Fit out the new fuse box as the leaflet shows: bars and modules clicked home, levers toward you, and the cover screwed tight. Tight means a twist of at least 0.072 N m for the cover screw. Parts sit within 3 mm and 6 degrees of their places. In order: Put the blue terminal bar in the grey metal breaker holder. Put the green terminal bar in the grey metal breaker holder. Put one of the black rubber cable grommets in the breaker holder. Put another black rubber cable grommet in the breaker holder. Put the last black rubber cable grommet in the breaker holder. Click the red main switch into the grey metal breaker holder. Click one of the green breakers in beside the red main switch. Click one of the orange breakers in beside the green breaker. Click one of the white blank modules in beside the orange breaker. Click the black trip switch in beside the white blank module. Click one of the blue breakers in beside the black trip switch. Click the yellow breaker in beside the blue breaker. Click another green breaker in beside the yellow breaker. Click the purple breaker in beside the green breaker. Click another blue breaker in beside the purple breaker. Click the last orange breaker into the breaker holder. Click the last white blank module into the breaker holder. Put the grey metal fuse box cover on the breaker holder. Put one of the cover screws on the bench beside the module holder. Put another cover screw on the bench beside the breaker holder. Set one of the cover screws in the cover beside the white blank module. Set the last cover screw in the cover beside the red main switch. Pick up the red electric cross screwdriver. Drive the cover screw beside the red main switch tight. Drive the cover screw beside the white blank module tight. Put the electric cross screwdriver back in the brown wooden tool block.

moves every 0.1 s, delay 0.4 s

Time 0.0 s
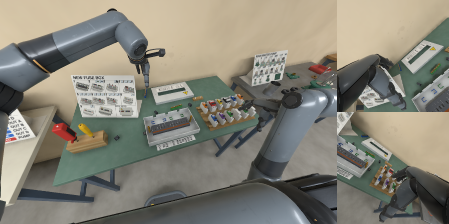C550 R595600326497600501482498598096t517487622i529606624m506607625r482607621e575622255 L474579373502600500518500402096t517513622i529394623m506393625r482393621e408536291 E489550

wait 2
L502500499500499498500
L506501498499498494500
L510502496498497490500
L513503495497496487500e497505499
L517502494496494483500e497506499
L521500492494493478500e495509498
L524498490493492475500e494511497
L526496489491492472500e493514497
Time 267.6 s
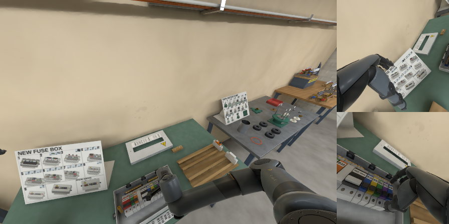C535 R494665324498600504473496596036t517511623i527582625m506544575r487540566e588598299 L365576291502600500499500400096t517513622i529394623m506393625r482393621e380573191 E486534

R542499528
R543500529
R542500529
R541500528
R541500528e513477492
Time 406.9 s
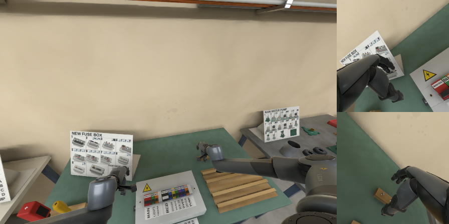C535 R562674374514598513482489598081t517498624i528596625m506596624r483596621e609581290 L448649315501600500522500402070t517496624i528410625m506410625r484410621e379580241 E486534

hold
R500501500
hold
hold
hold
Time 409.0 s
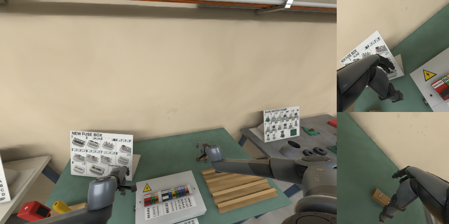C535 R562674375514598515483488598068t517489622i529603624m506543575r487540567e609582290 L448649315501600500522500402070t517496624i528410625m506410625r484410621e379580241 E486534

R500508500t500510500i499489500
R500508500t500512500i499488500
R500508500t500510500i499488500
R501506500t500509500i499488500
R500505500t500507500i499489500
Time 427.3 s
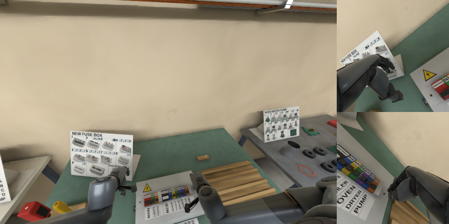C535 R539667319514598515483488598000t516539624i524549624m506544575r487540567e615584277 L448649315501600500522500402070t517496624i528410625m506410625r484410621e379580241 E486534

R501497500t501507498i499494498
R502492502t501497500i500503501m500500499r500500499
R505488507499500500500t501483501i501517501m500500502r500500502
R509488516497500501500t501478500i502523501m500500503
R512491525495499502500t501481500i502519499r500500502
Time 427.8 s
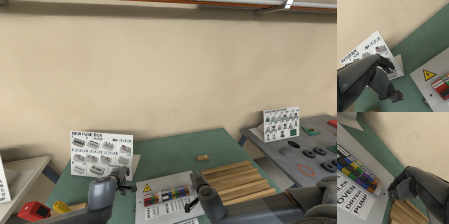C535 R539666319514598515483488598000t516542623i524551625m506544572r487540564e615584277 L448649315501600500522500402070t517496624i528410625m506410625r484410621e379580241 E486534

R515495533494499503500t500489499
R517497537493499503500
R518497537493499503500
R518498536493500504500
R518498536492500504500
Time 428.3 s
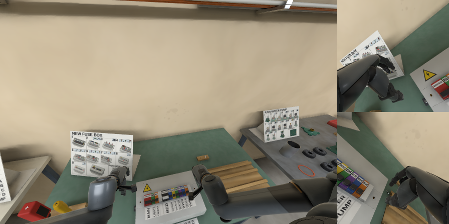C534 R544662329512599508482494598022t517520624i526573625m506544575r487540567e618574279 L448649315501600501522500402070t517496624i528410625m506410625r484410621e379580241 E486534

R518498537492499503500
R517498538493499503500e494489514
R516498536493499503500
R515498532494500503500
R511499523495500502500
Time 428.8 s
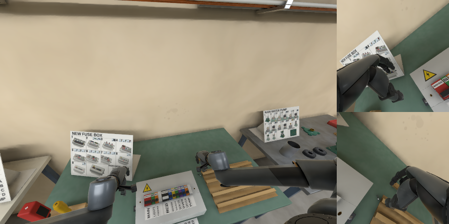C534 R554661348506600494481507598024t517518623i526574625m506544575r487540567e617566283 L448649315501600501522500402070t517496624i528410625m506410625r484410621e379580241 E486534

R506499512498500501500
hold
hold
hold
hold
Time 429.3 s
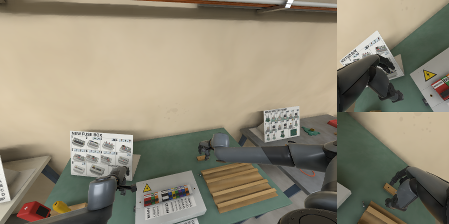C535 R560660362501599484479516597024t517518623i526574625m506544575r487540567e614563289 L448649314501600500522500402070t517496624i528410625m506410625r484410621e379580241 E486534

R507509507502499501500
R514517514504497501500
R517521517506497501500
R517521518506497502500
R516521518506497502500
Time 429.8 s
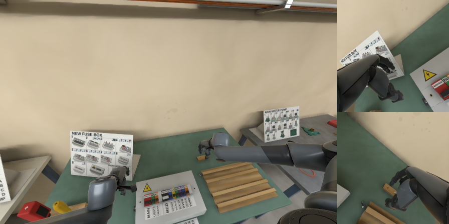C534 R561661364501599486479514597024t517518623i526574625m506544575r487540567e614564289 L448649315501600501522500402070t517496624i528410625m506410625r484410621e379580241 E486534

R516520518506497502500
R516521517506497501500
R515519517506498501500
R510512510504499501500
hold
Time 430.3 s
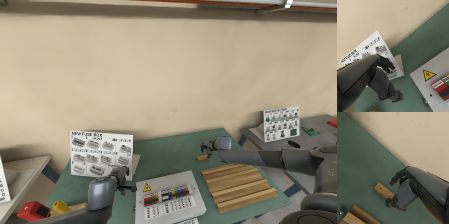C535 R570672373499600495473504596024t517518623i526574625m506544575r487540567e612572290 L448649315501600500522500402070t517496624i528410625m506410625r484410621e379580241 E486534

R500500500
hold
hold
Rt500497501i500505501
Rt500487502i501515502
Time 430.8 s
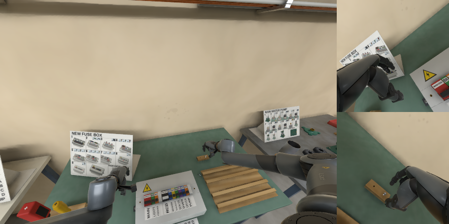C535 R574678378497600501470498596024t517518623i526574625m506544575r487540567e610578290 L448649315501600500522500402070t517496624i528410625m506410625r484410621e379580241 E486534

Rt500477501i502522501
Rt500474498i502522499
Rt501481497i502517497
hold
Rt500496499
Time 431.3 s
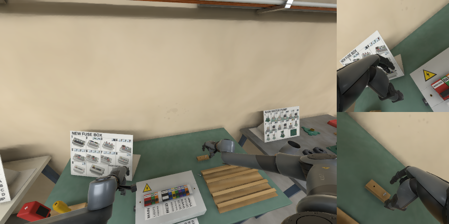C535 R574678378497600501471498596044t516506625i527589627m506544575r487540567e610578290 L448649315501600500522500402070t517496624i528410625m506410625r484410621e379580241 E486534

hold
Rt500506502i500497501
Rt500512502i499491501
Rt500514502i499488501
Rt500510499i499489499
Rt500508494i500491493
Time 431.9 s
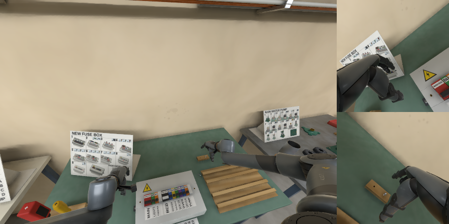C535 R574678378497600501471498596069t517488622i529604624m506544575r487540567e610578290 L448649315501600500522500402070t517496624i528410625m506410625r484410621e379580241 E486534

Rt500510488i499489487
Rt500512485i499489485
Rt500511489i499490490
Rt500510494i499490496
Rt500510498i499490499
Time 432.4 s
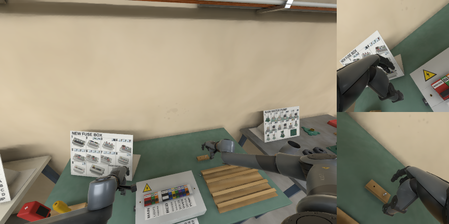C535 R574678378497600501471498596040t517507619i527584619m506544575r487540567e610578290 L448649315501600500522500402070t517496624i528410625m506410625r484410621e379580241 E486534

Rt500512500i499489500
Rt500501499i500499499m500500499
Rt500496500i500499500m500500499
Rt500499500i500498500m500500501
Rm500500501
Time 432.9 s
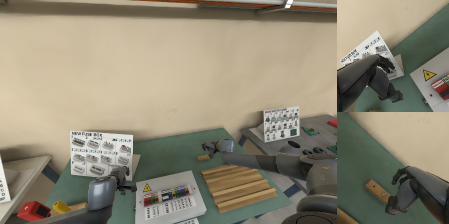C535 R574678378497600501471498596015t517524608i526567609m506544575r487540567e610578290 L448649315501600500522500402070t517496624i528410625m506410625r484410621e379580241 E486534

Rt500504500i500497500
Rt500505500
Rt500501499i500498499m500500499
Rt500503499i500496499m500500497r500500497
Rt500502500i500500501m500500499r500499500
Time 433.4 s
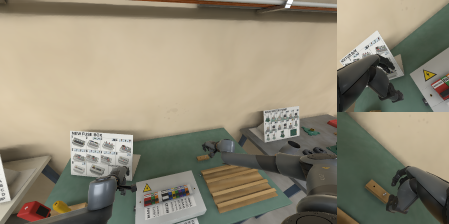C535 R574678378497600501471498596012t517525608i525564609m506544575r487540567e610578290 L448649315501600500522500402070t517496624i528410625m506410625r484410621e379580241 E486534

Rt500501500i500499500r500499500
Rt500501500i500502500m500500502r500500502
Ri500501500m500500501
hold
hold
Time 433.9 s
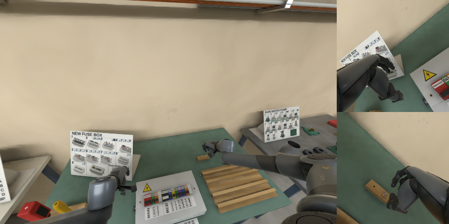C535 R574678378497600501471498596007t518529607i525562608m506544575r487540567e610578290 L448649315501600500522500402070t517496624i528410625m506410625r484410621e379580241 E486534

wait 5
Rt499499501i500502502
Rt499494508i500510511
Rt499482515i502526516
Rt500467514i503535512
Rt501465507i503529504
Rt501476500
Ri500506498
Rt500496499
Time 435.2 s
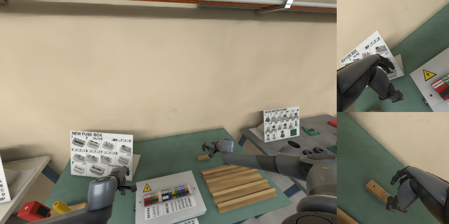C535 R574678378497600501471498596038t516512622i527589625m506544575r487540567e610578290 L448649315501600500522500402070t517496624i528410625m506410625r484410621e379580241 E486534

hold
Rt500499500
R499501499502501498500t500512502i500497500
R498503499505505494500t500511502i499491500
R498504497508508491500t500511501i499491500
R498504497509509490500t500510500i500493499
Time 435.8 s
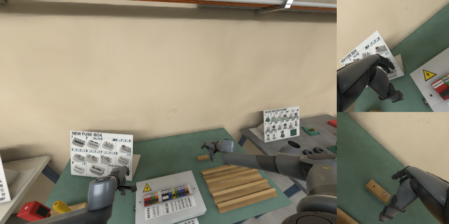C535 R574678378497600501471498596069t517487622i529602625m506544575r487540567e610578290 L448649315501600500522500402070t517496624i528410625m506410625r484410621e379580241 E486534

R499504498508507491500t500510500i500493499
R499504500505504495500t500511500i499491500
R500504500t500511500i499490500
R500505500t500510500i499489500
R500504500t500509500i499489500
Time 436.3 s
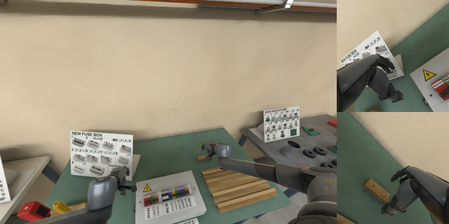C534 R573679377511599512481491598048t517503624i528590625m506544575r487540567e610589283 L448649315501600500522500402070t517496624i528410625m506410625r484410621e379580241 E486534

R500504500t500507500i499488500
R500504499t500507500i499489500
R500504499t499509500
R500504500t500501499i500496499
R500504500t500506499i499492498m500500498r500500498
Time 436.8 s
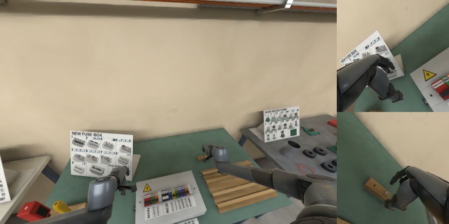C535 R573681377514598514482488598024t517518624i526574625m506544575r487540567e608592282 L448649315501600500522500402070t517496624i528410625m506410625r484410621e379580241 E486534

R500504500i500499500m500500501r500500499
R500504500t500503500i500498500m500499500
Rt500500501i500503501m500500501r500500501
R500501500t500501500
Rt500501500
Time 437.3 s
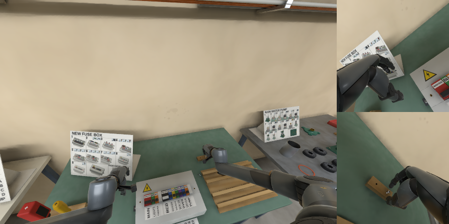C535 R573684377514598514482488598010t517526623i525561624m506544574r487540566e608594281 L448649315501600500522500402070t517496624i528410625m506410625r484410621e379580241 E486534

Ri500501500
hold
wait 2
R500499500
hold
hold
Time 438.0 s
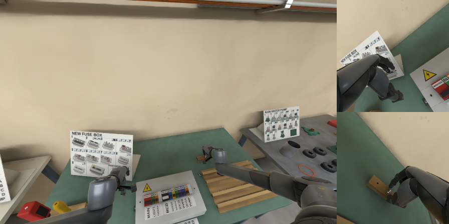C535 R573684377514598514482488598009t517528623i525564625m506544575r487540567e607594281 L448649315501600500522500402070t517496624i528410625m506410625r484410621e379580241 E486534

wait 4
Rt500505500i500495500
hold
Ri500494500
Rt500504500i500494500
Rt500504500i500494500
Rt500504500i500494500
Rt500501500i500497499
Rt501505498i500493497m500500498r500500498
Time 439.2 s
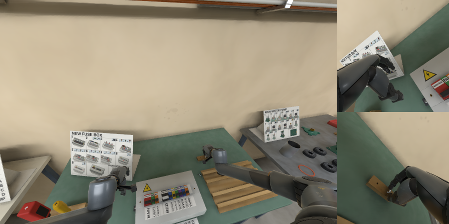C535 R573684377514598514482488598001t517534623i524558625m506544575r487540567e607594282 L448649315501600500522500402070t517496624i528410625m506410625r484410621e379580241 E486534

R500501500t501508497i499491496m500500497r500500497
Ri499492497m500500497
Rt501509497i499492497m500500497r500500497
Rt502509498m500500497r500500497
Rm500500497r500500497
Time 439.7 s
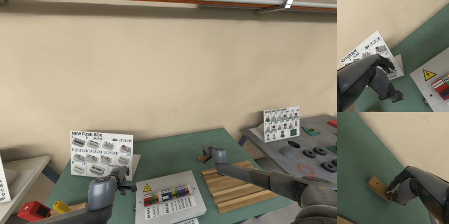C535 R573684377514598514482488598000t516534623i524554625m506544573r487540565e607594282 L448649315501600500522500402070t517496624i528410625m506410625r484410621e379580241 E486534

Rm500500497r500500497
hold
Rm500500497r500501497
hold
Rt503508498m500500497r500501498
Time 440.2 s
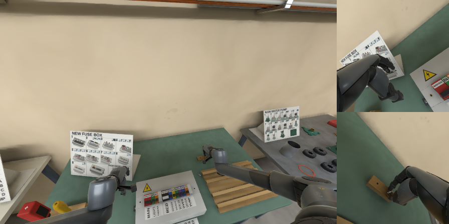C534 R573684377514598514482488598000t516536623i524554625m506544569r487540561e607594282 L448649315501600500522500402070t517496624i528410625m506410625r484410621e379580241 E486534

hold
hold
Rt502504499i500496499
Rt499500500i500499500m500500501
Rt500499500i500501500
Rt500498500i500501499
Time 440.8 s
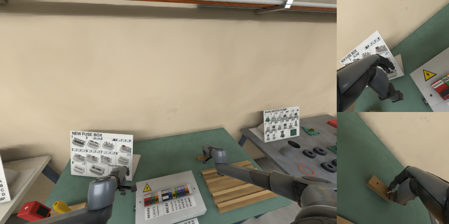C534 R573684377514598514482488598000t516536623i524554625m506544564r487541557e607594282 L448649315501600500522500402070t517496624i528410625m506410625r484410621e379580241 E486534

Rt500498500i500502500
Rt500497500i500503500
Rt501495500i501508500m500500504r500499504
Rt501497500i501508500m500500506r500499505
Rm500500506r500498506
